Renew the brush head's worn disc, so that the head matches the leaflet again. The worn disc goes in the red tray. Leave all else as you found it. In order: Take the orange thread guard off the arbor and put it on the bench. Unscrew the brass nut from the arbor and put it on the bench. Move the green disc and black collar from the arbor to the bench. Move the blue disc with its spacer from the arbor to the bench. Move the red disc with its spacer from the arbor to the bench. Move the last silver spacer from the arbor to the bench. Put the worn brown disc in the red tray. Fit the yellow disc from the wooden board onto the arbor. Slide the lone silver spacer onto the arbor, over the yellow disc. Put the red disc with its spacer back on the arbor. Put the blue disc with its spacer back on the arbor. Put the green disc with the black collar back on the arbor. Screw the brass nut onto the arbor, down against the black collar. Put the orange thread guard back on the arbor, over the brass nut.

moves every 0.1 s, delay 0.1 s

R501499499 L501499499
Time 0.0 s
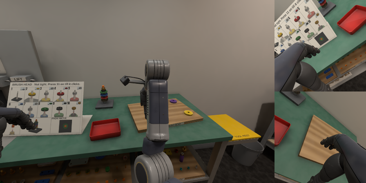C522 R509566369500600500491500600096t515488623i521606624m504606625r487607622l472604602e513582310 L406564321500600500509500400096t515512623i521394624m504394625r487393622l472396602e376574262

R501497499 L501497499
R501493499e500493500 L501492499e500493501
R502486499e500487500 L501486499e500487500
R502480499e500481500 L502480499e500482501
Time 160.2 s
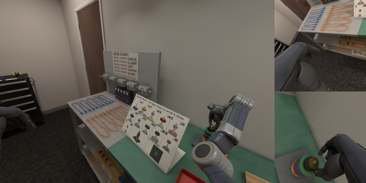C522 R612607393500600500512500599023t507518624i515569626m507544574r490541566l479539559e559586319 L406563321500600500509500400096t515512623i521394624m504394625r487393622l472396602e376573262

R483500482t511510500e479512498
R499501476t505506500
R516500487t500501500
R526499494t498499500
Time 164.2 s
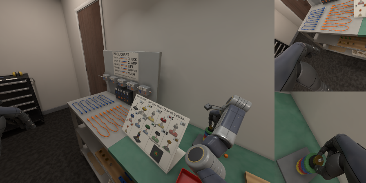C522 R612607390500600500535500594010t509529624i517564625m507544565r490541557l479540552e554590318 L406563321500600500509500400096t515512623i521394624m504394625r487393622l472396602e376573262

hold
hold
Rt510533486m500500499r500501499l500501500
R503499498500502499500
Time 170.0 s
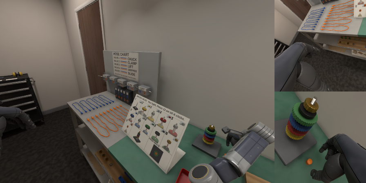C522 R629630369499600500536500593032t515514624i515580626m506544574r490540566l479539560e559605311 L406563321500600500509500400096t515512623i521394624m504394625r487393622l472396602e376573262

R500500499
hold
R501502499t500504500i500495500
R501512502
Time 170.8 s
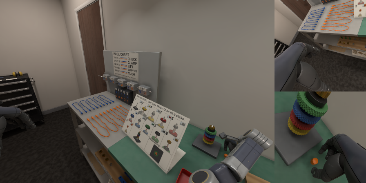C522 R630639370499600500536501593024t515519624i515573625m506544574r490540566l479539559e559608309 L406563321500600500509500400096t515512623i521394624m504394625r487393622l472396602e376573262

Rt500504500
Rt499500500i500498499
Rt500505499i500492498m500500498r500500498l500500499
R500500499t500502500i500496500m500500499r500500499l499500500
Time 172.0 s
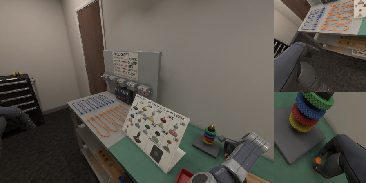C522 R630642370499600500536500593005t515531624i516558625m506544571r490540563l479539557e559610309 L406563321500600500509500400096t515512623i521394624m504394625r487393622l472396602e376573262

Rt502516495m500500497r500500497
Rm500500497r500500497l500500498
Rm500500497r500500497l501501498
R500497499
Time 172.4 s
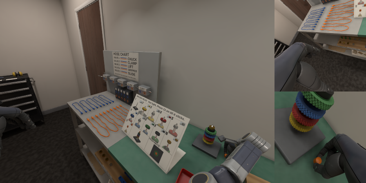C522 R630642370499600500536500593004t515531624i516558625m507544568r490540560l479540554e559610309 L406563321500600500509500400096t515512623i521394624m504394625r487393622l472396602e376573262

R500488499m500500497r500501497l500501498
R500477500
R500465500m500500497l500501498
R498456501
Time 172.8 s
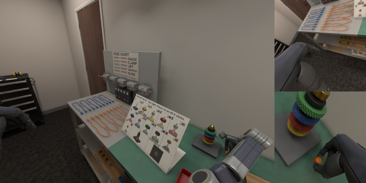C522 R630633371500600500536500593004t515531624i516558625m507544565r490541557l479541552e560606311 L406563321500600500509500400096t515512623i521394624m504394625r487393622l472396602e376573262

R494454506m500501498r500501499l500501499e501475513
R490455511
R484458516499499500500
R481461520r499502499
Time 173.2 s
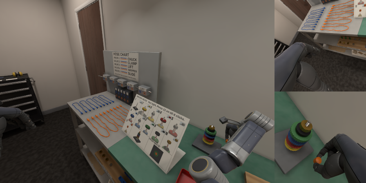C522 R626615375500600500536500593005t515532624i516558625m507545563r490541556l478542551e560598315 L406563321500600500509500400096t515512623i521394624m504394625r487393622l472396602e376574262

R479463522
R478465522
R480471521
R483480518
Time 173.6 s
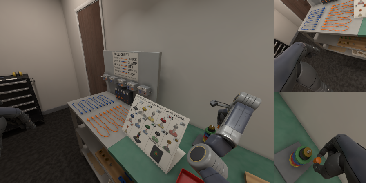C522 R617599385500600499535501594005t515532624i516558625m507545563r490543556l478542551e559588319 L406563321500600500509500400096t515512623i521394624m504394625r487393622l472396602e376574262

R489494511501500500500
R494505506
R498506502
hold
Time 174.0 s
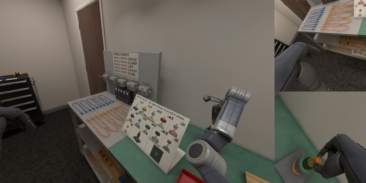C522 R612598390500600499535501594005t515532624i516558625m507545563r490543556l478542551e557585320 L406563321500600500509500400096t515512623i521394624m504394625r487393622l472396602e376574262

hold
hold
R500504499
R500508499
R500509499
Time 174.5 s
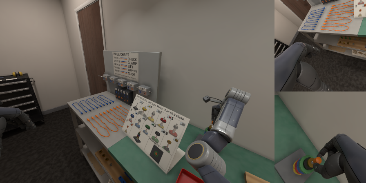C522 R612599390500600500535501593005t515532624i516558625m507545563r490543556l478542551e557586320 L406563321500600500509500400096t515512623i521394624m504394625r487393622l472396602e376574262

R500508499
R500508499
R500507498e496502500
R500504498
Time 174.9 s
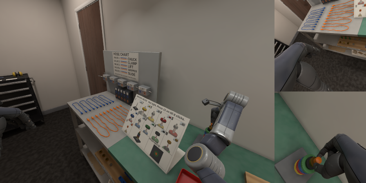C522 R612603390500600500536500593005t515532624i516558625m507545563r490543556l478542551e556588319 L406563321500600500509500400096t515512623i521394624m504394625r487393622l472396602e376574262

hold
hold
R500500499500500500500
hold
R500500499
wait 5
Rt502513497
Rt501506499i501493498
Rt500500499i500501500
Rt500499500i500502500
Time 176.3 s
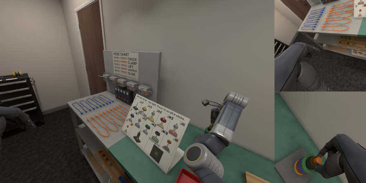C522 R612603390500600500536500593006t515531624i516559625m507545563r490543556l478542551e555588319 L406563321500600500509500400096t515512623i521394624m504394625r487393622l472396602e376573262

Rt500497500i500503500
Rt500496500i499503500
R501499499t500491500i499510500m500499503r500498502l500499502
Rt500491501i499512500m500500504r500499504l500499503
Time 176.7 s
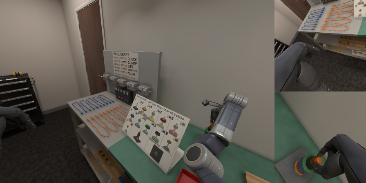C522 R612603390500600500536500593011t515528624i515563626m507545563r490543556l478542551e555588319 L406563321500600500509500400096t515512623i521394624m504394625r487393622l472396602e376573262

Rt500494501i500509500m500498505r500497505l501498506
Rm500499507r500499506l500499504
Rm499499507r500500504l500500503
Rr500500504l500500502
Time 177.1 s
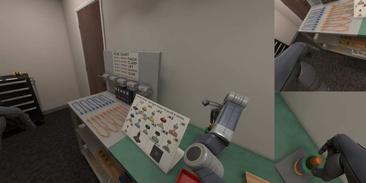C522 R612603390500600500536500593023t515520625i515573626m507543570r490540562l478540557e556588319 L406563321500600500509500400096t515512623i521394624m504394625r487393622l472396602e376573262

Rt500501500i500499500r500500502
R499493496t500492500i500507500m500501501r500500502
R497484492t500484500i500516500l501500501
R492477483t500477500i500523500r500500501
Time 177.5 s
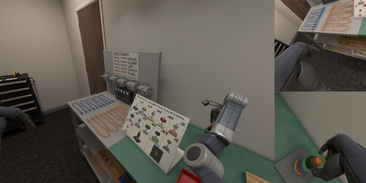C522 R612601389500600500536500593029t515516625i515578626m506543574r490540565l478540558e555587319 L406563321500600500509500400096t515512623i521394624m504394625r487393622l472396602e376573262

R488473470t500481499i500518499
R485472462t500489499l500499501
R484473459
R484474459i500501500
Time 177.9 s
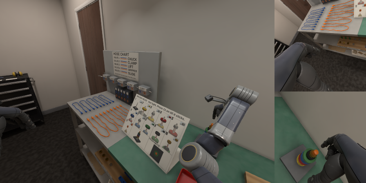C522 R606589376500600501536499593061t515495624i515599625m506544574r490540566l479539559e549587319 L406563321500600500509500400096t515512623i521394624m504394625r487393622l472396602e376573262

R484474460e488493501
R486477465e488488502
R489483473e487487502
R494490483e491488502
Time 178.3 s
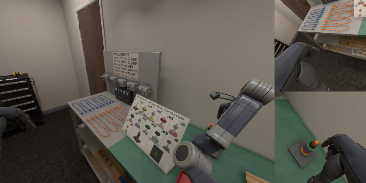C522 R600580362500600501536499593062t515494624i515599625m506544574r490540566l478539560e545585320 L406563321500600500509500400096t515512623i521394624m504394625r487393622l472396602e376574262

hold
R501499498
hold
hold
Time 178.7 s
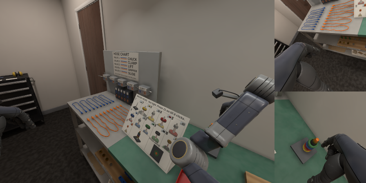C522 R598577357500600500536500593062t515494624i515599625m506544574r490540566l478539560e543581320 L406563321500600500509500400096t515512623i521394624m504394625r487393622l472396602e376573262

hold
hold
hold
hold
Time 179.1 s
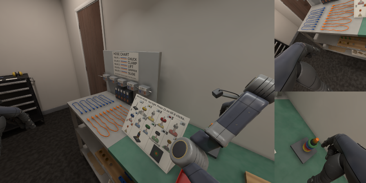C522 R598577357500600500536500593062t515494624i515599625m506544574r490540566l478539560e543581320 L406563321500600500509500400096t515512623i521394624m504394625r487393622l472396602e376573262

hold
hold
hold
hold
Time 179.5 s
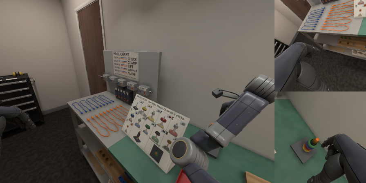C522 R598577357500600500536500593062t515494624i515599625m506544574r490540566l478539560e543581320 L406563321500600500509500400096t515512623i521394624m504394625r487393622l472396602e376573262

done
